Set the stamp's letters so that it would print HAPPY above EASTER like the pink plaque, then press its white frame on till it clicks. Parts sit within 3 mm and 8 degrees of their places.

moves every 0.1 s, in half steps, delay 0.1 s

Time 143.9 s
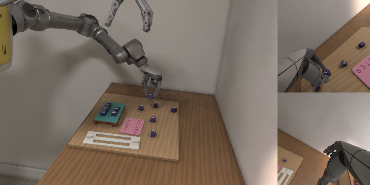C520 R493531481498600498596502473104t509490633i525612635m507613635r489613631e426504414 L522621584499600500402499520007t516466634i517435635m507452568r489453560e433555649

L446496496501464503500
L446496496499466502500e497506501
L448496497502466501500
L452498495502466501500
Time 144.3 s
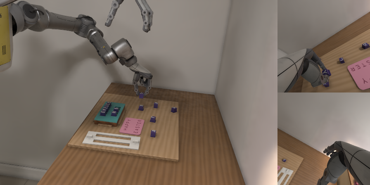C520 R493531481498600498596502473104t509490633i525612635m507613635r489613631e426504414 L511621583499600500400499493007t516466634i517435635m507452568r489453560e430557651

L453498493501466503500
L455498497501464503500
L458500496502464501500
L461502495502466501500
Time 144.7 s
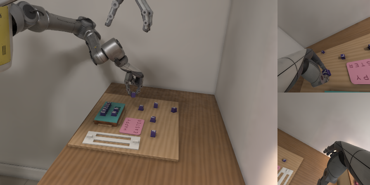C520 R493531481498600498596501473104t509490633i525612635m507613635r489613631e426504414 L501620582500600499406499467007t516466634i517435635m507452568r489453560e430560650

L463502496502466504500
L465502496502466504500t503488497i501510497e520524477
L470502496501466503500
L474504496501466503500
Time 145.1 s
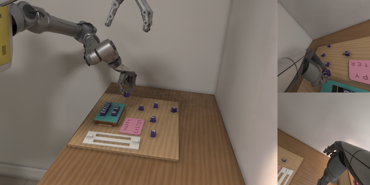C520 R493531481498600498596501473104t509490633i525612635m507613635r489613631e426504414 L493621581500600499417499444007t516466634i517435635m507452568r489453560e432565647

L474506496502464504500e524522472
L479506497503464502500e530508473
L481504496502466501500e531500474
L484506495501466503500e530496476
